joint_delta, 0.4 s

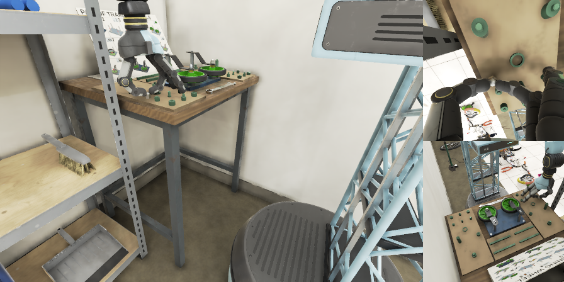R joints -30 43 -20 116 25 27 105, 616 128 827, -3 -5 -100, -38 -92 6, 9, tips 0 -19 158, 30 107 170, 0 13 160, -30 106 171. Torso joints 525. Base. Camera 149 585 1012, 40 -78 -49, -88 -48 3

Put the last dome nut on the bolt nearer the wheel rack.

R499498498500499502501491t500503499i500500500m500495498r500499500 B500500500
